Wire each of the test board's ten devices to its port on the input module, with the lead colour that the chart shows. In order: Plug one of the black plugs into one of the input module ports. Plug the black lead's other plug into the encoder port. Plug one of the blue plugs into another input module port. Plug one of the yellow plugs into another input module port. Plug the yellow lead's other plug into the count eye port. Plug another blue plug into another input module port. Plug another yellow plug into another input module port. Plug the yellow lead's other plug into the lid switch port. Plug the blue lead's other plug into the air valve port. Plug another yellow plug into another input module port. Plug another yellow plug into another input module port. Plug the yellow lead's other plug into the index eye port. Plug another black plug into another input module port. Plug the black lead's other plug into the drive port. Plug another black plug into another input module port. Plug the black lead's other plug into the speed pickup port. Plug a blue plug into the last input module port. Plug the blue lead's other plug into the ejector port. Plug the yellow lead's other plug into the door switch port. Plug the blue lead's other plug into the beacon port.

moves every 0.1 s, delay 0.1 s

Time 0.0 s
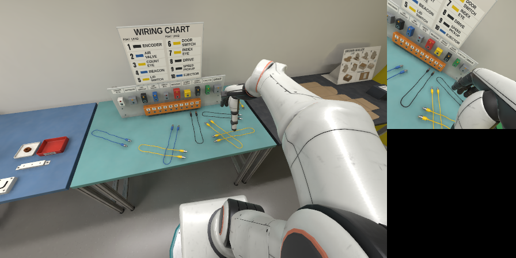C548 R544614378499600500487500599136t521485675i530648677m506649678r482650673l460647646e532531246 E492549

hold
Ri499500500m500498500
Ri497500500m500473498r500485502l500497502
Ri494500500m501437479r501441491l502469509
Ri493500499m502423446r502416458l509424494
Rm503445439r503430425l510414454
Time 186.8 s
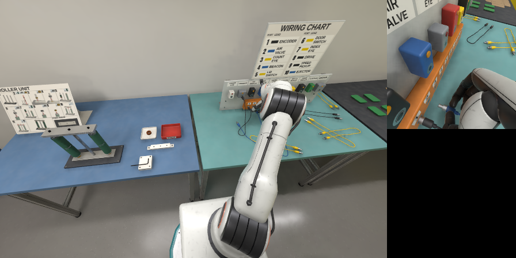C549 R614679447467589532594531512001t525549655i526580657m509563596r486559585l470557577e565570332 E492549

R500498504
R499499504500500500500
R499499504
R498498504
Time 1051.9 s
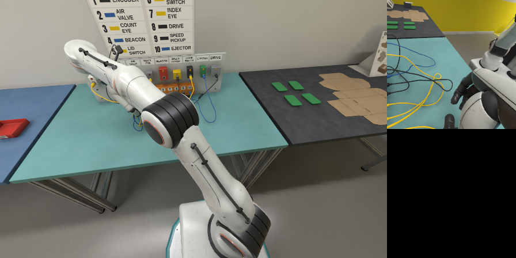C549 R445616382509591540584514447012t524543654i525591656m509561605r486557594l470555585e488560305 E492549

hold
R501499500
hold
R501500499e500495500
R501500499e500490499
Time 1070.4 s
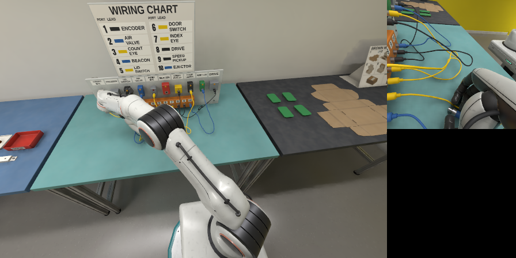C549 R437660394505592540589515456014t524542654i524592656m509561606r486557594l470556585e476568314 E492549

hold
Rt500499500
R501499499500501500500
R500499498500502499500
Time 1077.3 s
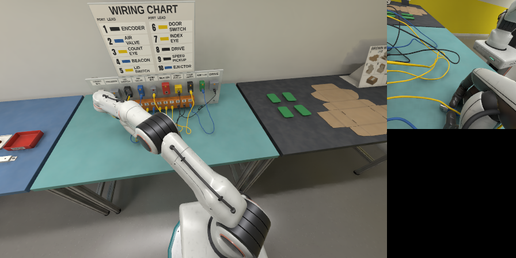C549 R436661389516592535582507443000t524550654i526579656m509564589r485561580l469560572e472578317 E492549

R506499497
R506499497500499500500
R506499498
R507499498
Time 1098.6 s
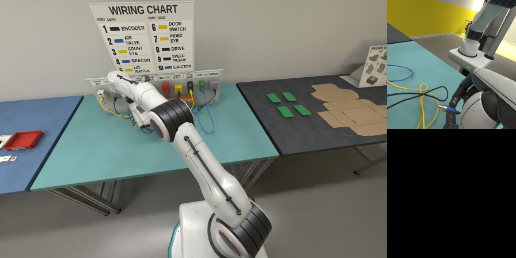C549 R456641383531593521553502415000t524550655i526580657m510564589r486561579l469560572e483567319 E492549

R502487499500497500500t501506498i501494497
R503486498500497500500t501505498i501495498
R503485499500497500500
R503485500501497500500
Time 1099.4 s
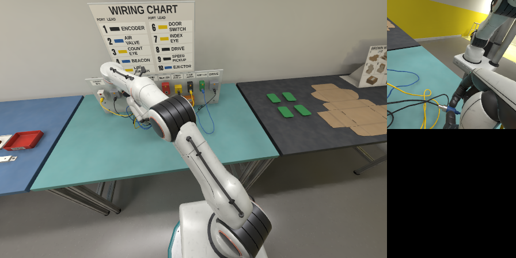C549 R457631383529592525560502420001t524550655i526580657m510564589r486561579l469560572e484563316 E492549

Rt501506498i501494497
hold
Rt501507497i501493496
Rt501508497i501492496
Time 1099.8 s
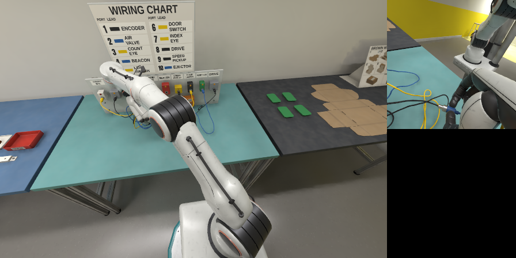C549 R457631383529592524560502420000t524550655i526580657m510564589r486561579l469560572e484563316 E492549

Rt501509496
Rt502510496i502491495
Rt502511496i502490495
hold
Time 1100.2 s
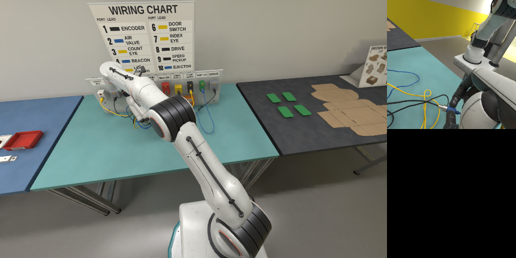C549 R457631383529592524560502420000t524551655i526580657m510564589r486561579l469560572e484563316 E492549

hold
Rt502510495
hold
hold
hold
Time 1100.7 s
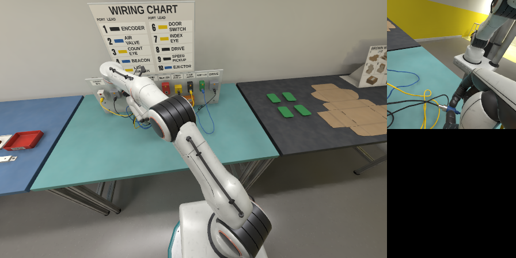C549 R457631383529592524560502420000t524551655i526580657m510564589r486561579l469560572e484563316 E492549

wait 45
R502499500500499500500
R502498503500497500500
R502498504500496500500t501509496i501491495
R502498504500496500500t501505498i501495498m500500499
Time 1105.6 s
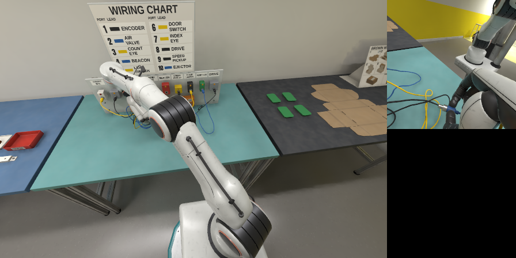C549 R457631385529592525563501423000t524551655i526580657m510564589r486561579l469560572e484563316 E492549

R502498505500496500500
R502497505500496500500t501506497i501493497
R502497505500496500500t501507497m500500501
R502497505500496500500t501508497i501491496
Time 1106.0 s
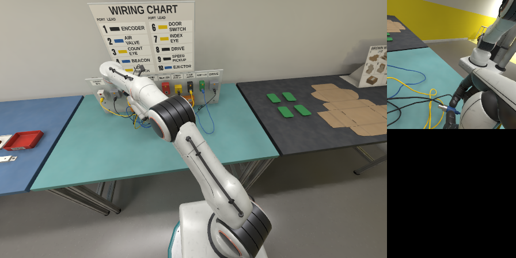C549 R458630387528592526568501426000t524551655i526580657m510564588r486561579l469560572e484563316 E492549

R503498505500496500500t501510496i502490495
R503499504500496500500t501511495i502489494
R503499504500496500500t502511495
R502499504500496500500
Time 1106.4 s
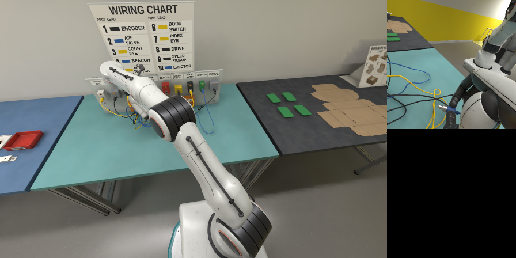C549 R458630389526593527572500430000t524551655i526579657m510564589r486561579l469560572e484563316 E492549

R502499504500495500500
R503499504500495500500
R503498504500496501500t502510496i502491495
R502498504501496500500t501507497i501493497
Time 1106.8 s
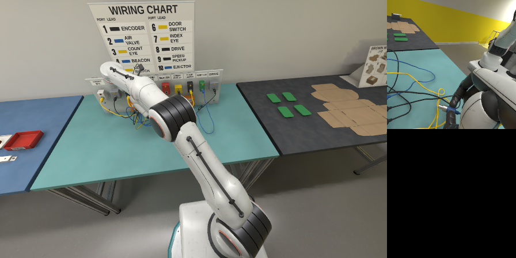C549 R459630392525593528576500435000t524551655i526579657m510564589r486561579l469560572e485563316 E492549

R502498504501495500500t501505498i501495498
R502497504500494500500
R502497504500495500500t501506498i501494497
R502497504500495500500
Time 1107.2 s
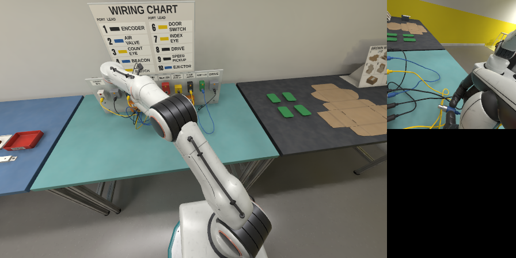C549 R459629394522593530581500441000t524550655i526580658m510564589r486561579l469560572e485561315 E492549

R502497504500494500500
R502497504500494501500
R502497504501495501500
R502497504501495500500
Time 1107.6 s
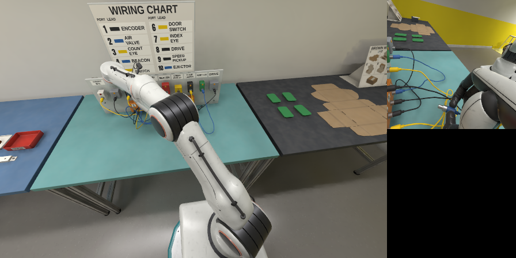C549 R460629397519593532586500448000t524550655i526580657m510564589r486561579l469560572e486560314 E492549

R502496503500494500500
R502496503500494500500
R502496504500495500500
R502497504500495500500
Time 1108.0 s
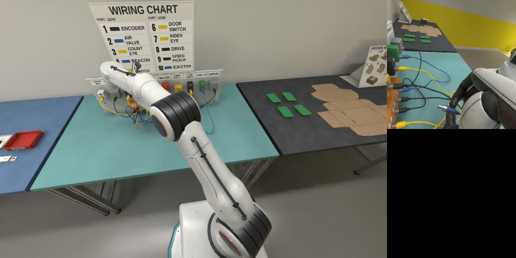C549 R460628399517593534590500456000t524550655i526580657m510564589r486561579l469560572e487558313 E492549

R502497504500494500500
R502496504500494501500
R502496504501495501500
R502497504501495500500
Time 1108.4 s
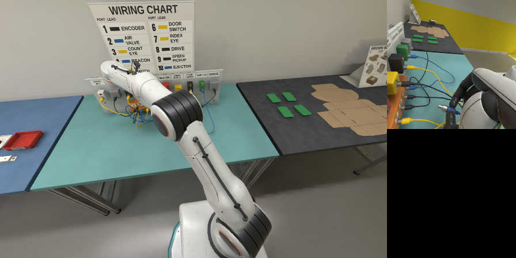C549 R460627401513593535593500464000t524550655i526580657m510564589r486561579l469560572e489555311 E492549

R502497504500494500500
R502496503500494500500
R502496504500495500500
R502497504500495500500
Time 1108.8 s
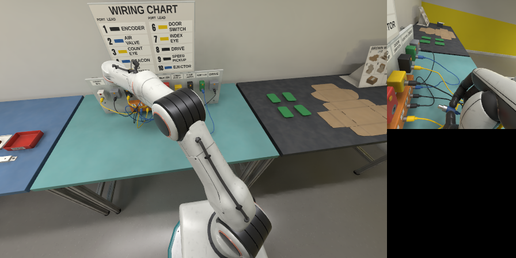C549 R460626403511593536596500471000t524550655i526580657m510564589r486561579l469560572e490554310 E492549

R502498505500495501500
R502498504500495501500
R502498504501495500500t501508497i501493496
R502498505501495500500t501506497i501494497
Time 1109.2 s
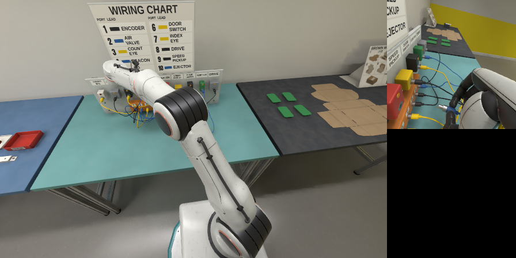C549 R461626406508593537598500480000t524550655i526580657m510564589r486561579l469560572e491552309 E492549

R502498505500495500500
R502498504500495500500
R502499504500495501500t501506498
R502499504500495501500
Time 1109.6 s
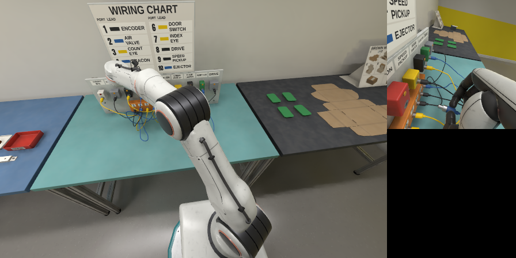C549 R461626408505593537599500487000t524550655i526580657m510564589r486561579l469560572e492551309 E492549

R502498504501495500500
R501498504501495500500
R500499505500496500500
R501499505500496500500
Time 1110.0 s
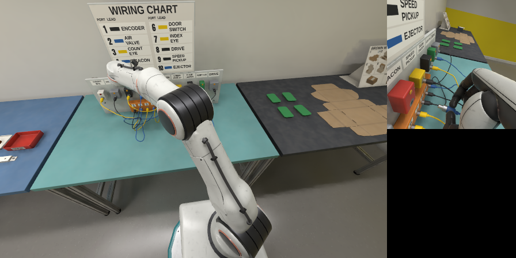C549 R461626411502593538600500494000t524550655i526580657m510564589r486561579l469560572e493550308 E492549

R501499505500495500500
R501499505500495500500
R501499505501496501500
R501498504501496501500
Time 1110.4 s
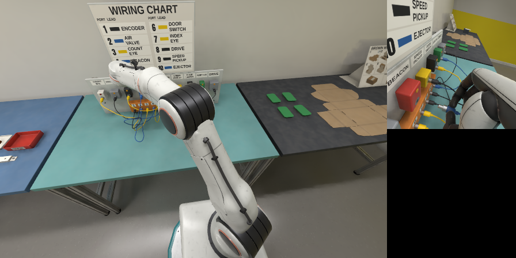C549 R460626414499593538600500501000t524550655i526580657m510564589r486561579l469560572e494549308 E492549

R501498504500496500500t501507497
R501499504500496500500t501506497
R501500505500497500500
R501499505
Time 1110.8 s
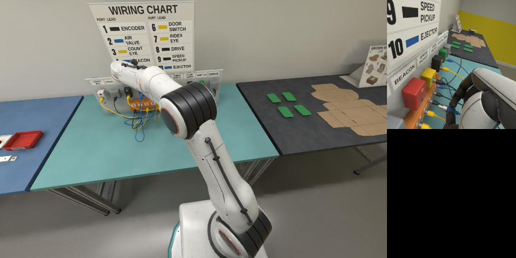C549 R460626416498593537600500506000t524550655i526580657m510564589r486561579l469560572e495549308 E492549

R501499505501499500500
R501499504
R501499504500499501500
R500500505
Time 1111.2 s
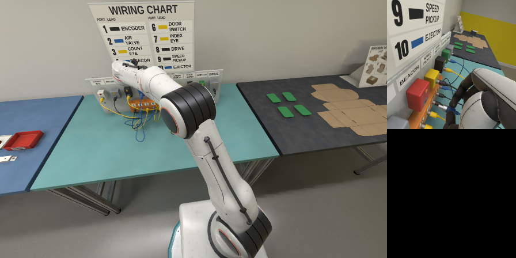C549 R460626418497593538600500508000t524550655i526580657m510564589r486561579l469560572e495550309 E492549

R500500505
R501501505
R501500504
hold
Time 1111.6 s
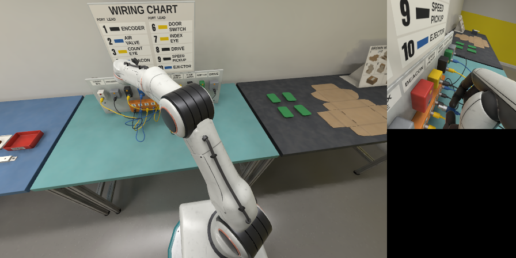C549 R460627421496593537600501508000t524550655i526580657m510564589r486561579l469560572e494551311 E492549

hold
R501499499
R501498501
R501498502500499500500
R501498502
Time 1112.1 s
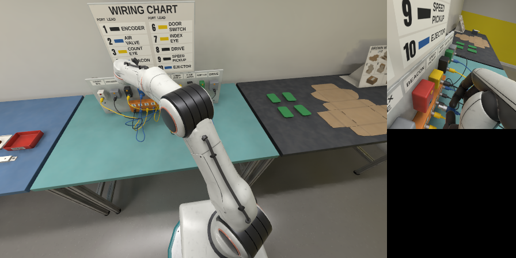C549 R460627421496593537600501508000t524550655i526580657m510564589r486561579l469560572e494552311 E492549

R501497502
R501497503
R501498503500499500500
R501498503
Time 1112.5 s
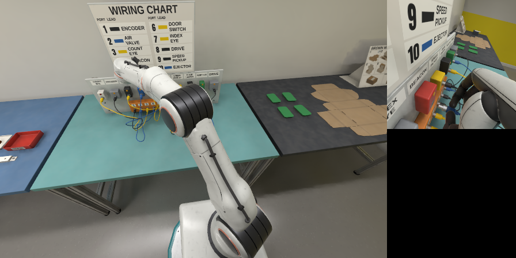C549 R460626423496593537600501509000t524550655i526580657m510564589r486561579l469560572e494552312 E492549

R501498503
R502498504
R502499504
R501499502
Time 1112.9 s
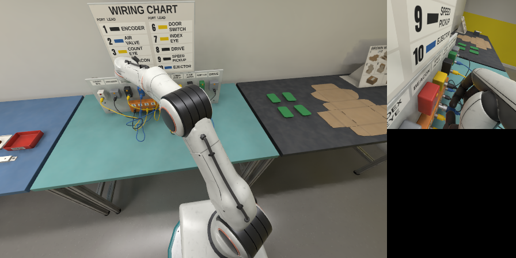C549 R460626424496593537600500510000t524550655i526580657m510564589r486561579l469560572e493553313 E492549

R501499501
R500498500
R500499500
R500499500
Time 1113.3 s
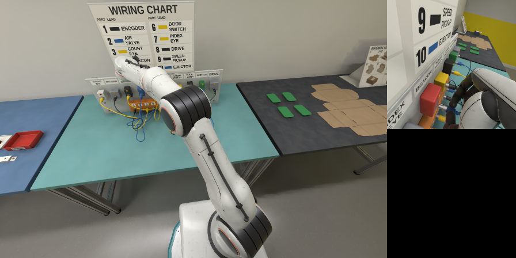C549 R459626425496593537600500510000t524550655i526580657m510564589r486561579l469560572e493554313 E492549

hold
R501499501
hold
R501499501
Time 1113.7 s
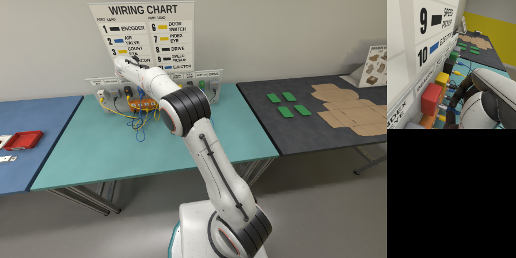C549 R459626426496593537600500510000t524550655i526580657m510564589r486561579l469560572e493555314 E492549

hold
R501498500
R501499500
R501499500
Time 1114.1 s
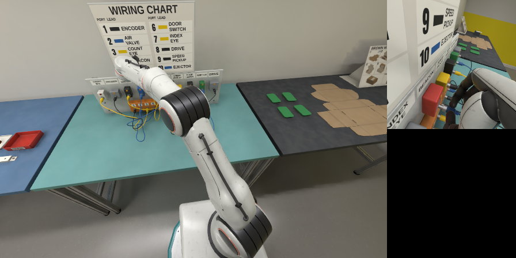C549 R459626426496593537600500510000t524550655i526580657m510564589r486561579l469560572e493555314 E492549

hold
R501498501
hold
R502498501
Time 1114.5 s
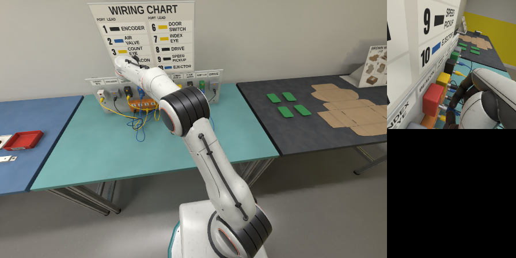C549 R459626427496593537600500510000t524550655i526579657m510564589r486561579l469560572e492555315 E492549

hold
R501499499t501507497i501494497
R501499499t501508496i501493496
hold
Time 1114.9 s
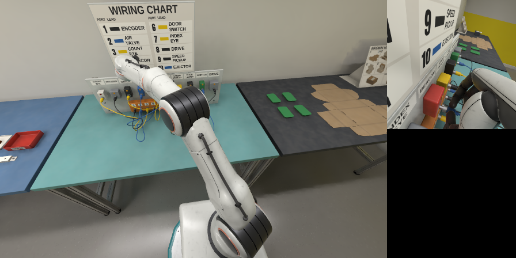C549 R459626427496593537600500510000t524550655i526579657m510564589r486561579l469560572e493555315 E492549

hold
Rt501508497
hold
hold
R501499500t501506498i501495498
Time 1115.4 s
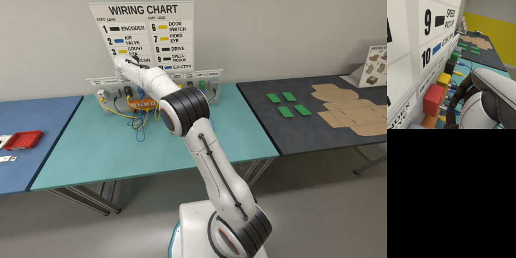C549 R459626427496593537600500510000t524551655i526579657m510564589r486561579l469560572e493555315 E492549

R501499501
Ri501495497
R501500501t501507497i501494497
R501500502t502508496i502493496
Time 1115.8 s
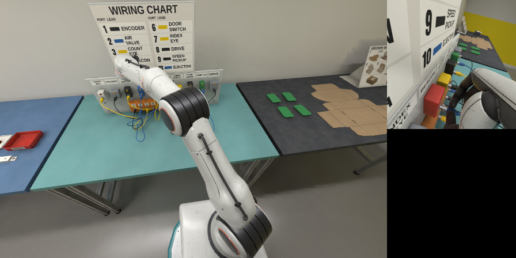C549 R459626427496593537600500510000t523551655i526579657m510564589r486561579l469560572e492556315 E492549

R501500502t502509496i502492496
Rt503510496i502491495
Rt502511495i501490494
hold
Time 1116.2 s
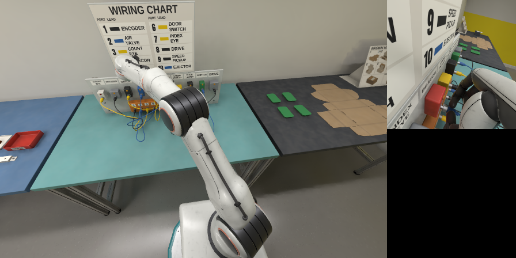C549 R459626428496593537600500510000t523551655i526579657m510564589r486561579l469560572e492556315 E492549

Ri502490495
R501500500t503511495i502490495
hold
hold
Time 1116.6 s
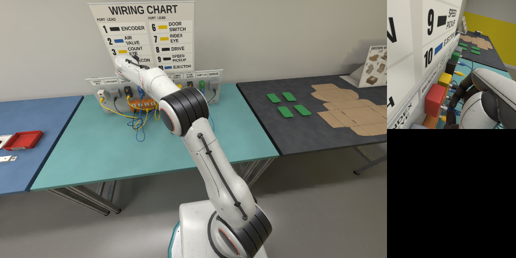C549 R459626428496593537600500510000t523551655i526579657m510564589r486561579l469560572e492556315 E492549

R501499499
hold
hold
hold
Rt502509496i501492496
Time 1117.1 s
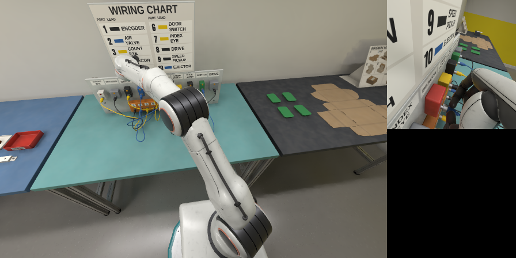C549 R459626428496593537600500510000t523551655i526579657m510564589r486561579l469560572e492556315 E492549

Rt501503499i501497499
Rt500499500i500501500
hold
Rt500498500i500502500
Rt500497500i500503500
Rt500494500i499507499m500499502r500499501l500499501
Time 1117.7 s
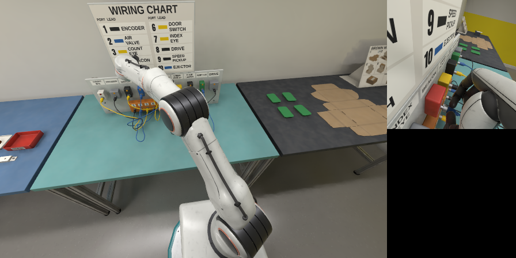C549 R459626428496593537600500510002t523549655i526581657m510564589r486561579l469560572e492556315 E492549

Rt501495500m500499507r500498506l501498505
Rt501499500m500497510r500498505l500498504
Ri500501500m499498511r500498509l501498508
Rm499500508r500500506l500499505
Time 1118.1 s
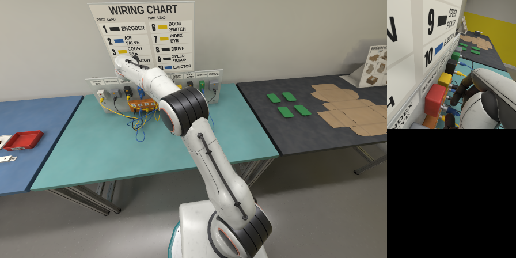C549 R459626428496593537600500510008t524545655i525587656m510562598r486559584l469557576e492556315 E492549

Rt500501500m500500503r500500505l500500504
Rm500501503r500500503l500500502
R501500498l501500502
R501502497r500499502
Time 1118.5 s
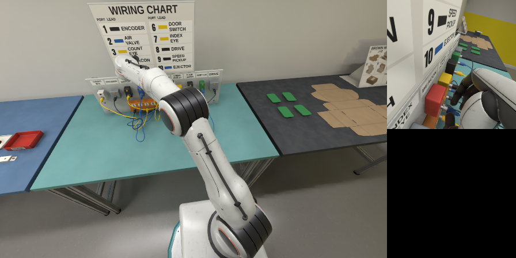C549 R459626428496593537600500510007t524546655i525588656m509562604r486558591l469557582e492556315 E492549

R501502497m500500501r500499502l501499502
R501501497
R501500497
hold
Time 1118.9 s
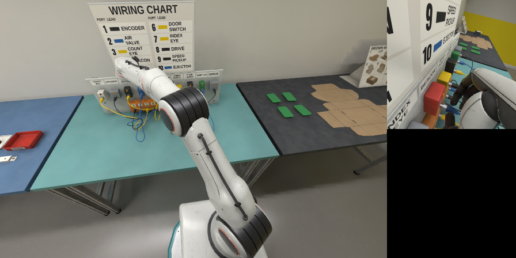C549 R459627427496593537600500510007t524546655i525588656m509562605r486557593l470556584e492555315 E492549

R502499499
hold
hold
hold
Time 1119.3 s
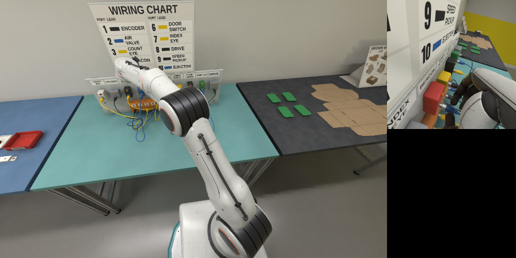C549 R459627427496593537600500510007t524546655i525588656m509562605r486557594l470556584e492555315 E492549

hold
R501499499501500500500
hold
hold
hold
